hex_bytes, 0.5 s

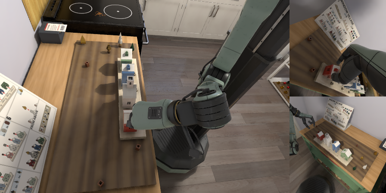R 69 507 276, 0 93 36, -100 -1 2, 24, tips 19 26 149, 20 86 150, 8 53 89, -13 48 80. Base. Camera 695, 12 78 61, 99 -15 0

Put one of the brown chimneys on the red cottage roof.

A2F7DAC2E91D818AC2C9C800800800800800800800800800800800800800800800
